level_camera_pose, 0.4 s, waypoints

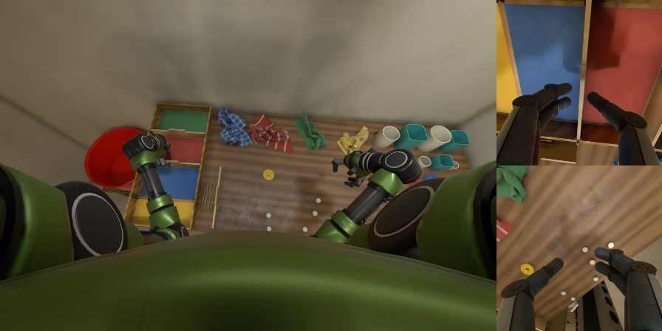R 361 725 241, 0 100 0, 71 0 -71, 45, tips 0 -32 146, 12 30 147, -12 30 147. L -367 838 355, -2 100 -7, 11 8 99, 22, tips 0 20 146, 12 -19 146, -12 -19 147. Base. Head 0 69. Camera 942, 0 93 36, 100 0 0
R590681310500600500571500429045t500500500i500500500m500500500 L408710339498600493511508599022t500500500i500500500m500500500 B500500500 E500500

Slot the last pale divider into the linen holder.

L425705328499600498555503583021m500499500
